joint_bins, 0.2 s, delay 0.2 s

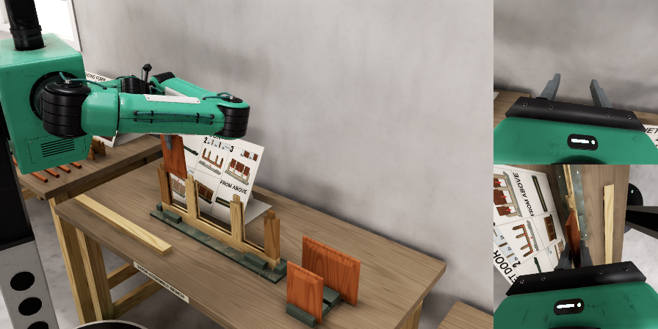R joints 77 14 -91 112 -103 94 -9, 429 33 1087, 1 -5 -100, -96 -29 0, 15. L joints 7 57 -21 122 -1 -63 67, 600 424 1110, 87 26 -42, 29 -96 1, 60. Torso joints 820. Base. Camera -114 -1390 1775, 45 77 -46, 85 -52 -3

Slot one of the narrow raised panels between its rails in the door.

128 128 128 128 127 128 128 0 128 128 128 128 128 128 128 140 128 128 128 128
